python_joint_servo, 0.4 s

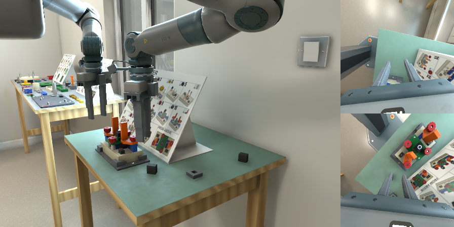R joints 71 35 -113 134 -126 79 -21, 353 -141 105, 0 0 -100, 80 60 0, 34. L joints 78 39 -126 138 -131 70 -140, 331 190 100, 0 0 -100, 94 34 0, 50. Torso joints 918. Base. Camera -1 -801 367, 55 80 -25, 83 -56 0
right.servo_j([1.237, 0.613, -1.969, 2.341, -2.191, 1.372, -0.363])
right.gripper.move(0.034)
left.servo_j([1.366, 0.687, -2.207, 2.415, -2.289, 1.224, -2.450])
left.gripper.move(0.050)
torso.move(0.918)
base.move(0.000, 0.000, 0.000)

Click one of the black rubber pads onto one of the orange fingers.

right.servo_j([1.199, 0.710, -2.054, 2.272, -2.290, 1.255, -0.508])
left.servo_j([1.367, 0.687, -2.207, 2.414, -2.288, 1.224, -2.450])
